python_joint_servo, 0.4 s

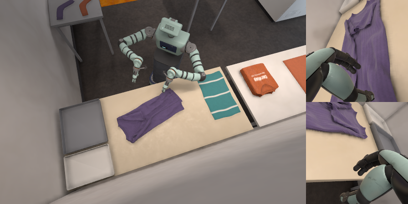R joints 91 61 -60 108 89 -99 98, 588 -142 130, 1 -1 -100, 100 0 1, 48, tips 12 9 105, 18 69 105, 4 70 105. L joints 84 61 -51 115 91 -108 103, 557 155 127, 1 -1 -100, -100 0 -1, 48, tips 12 -9 104, 18 -69 105, 3 -69 105. Torso joints 141. Base. Camera 1175 277 1430, -32 -12 -94, -42 91 3
right.servo_j([1.585, 1.061, -1.042, 1.883, 1.559, -1.730, 1.702])
right.gripper.move(0.048)
right.move_thumb(0.012, 0.009, 0.105)
right.move_index(0.018, 0.069, 0.105)
right.move_middle(0.004, 0.070, 0.105)
left.servo_j([1.465, 1.059, -0.890, 2.011, 1.595, -1.890, 1.796])
left.gripper.move(0.048)
left.move_thumb(0.012, -0.009, 0.104)
left.move_index(0.018, -0.069, 0.105)
left.move_middle(0.003, -0.069, 0.105)
torso.move(0.141)
base.move(0.000, 0.000, 0.000)

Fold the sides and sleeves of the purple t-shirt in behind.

right.servo_j([1.588, 1.066, -1.042, 1.894, 1.563, -1.736, 1.712])
right.gripper.move(0.049)
right.move_thumb(0.013, 0.008, 0.105)
right.move_index(0.018, 0.070, 0.105)
left.servo_j([1.467, 1.065, -0.889, 2.022, 1.600, -1.894, 1.805])
left.move_thumb(0.012, -0.008, 0.104)
left.move_middle(0.003, -0.070, 0.105)
base.move(0.001, -0.001, 0.000)
